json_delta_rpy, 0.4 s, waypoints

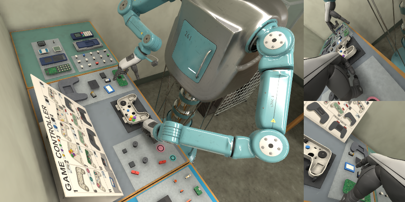R 329 -161 68, 0 1 -100, 95 -31 0, 72, tips 15 -12 123, 15 105 124, 6 44 74. L 368 143 2, 0 0 -100, -9 100 0, 6, tips 17 -31 106, 18 -62 108, 6 -43 74. Base. Camera 687 462 756, -44 -49 -76, -84 52 15

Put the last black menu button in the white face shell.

{"right": {"position": {"x": 0.2, "y": -0.1, "z": 0.1}, "thumb": {"thumb_x": -0.2, "thumb_y": 0.4, "thumb_z": 0.1}, "index": {"index_x": -0.1, "index_y": 0.2, "index_z": 0.5}, "middle": {"middle_x": 0.0, "middle_y": 0.0, "middle_z": -0.1}}, "left": {"position": {"x": -0.2, "y": -0.2, "z": -5.7}, "index": {"index_x": 0.0, "index_y": 1.1, "index_z": -0.1}, "middle": {"middle_x": 0.0, "middle_y": -0.1, "middle_z": 0.2}}, "base": {"forward": -0.2, "left": 0.2, "turn_left": 0.0}}
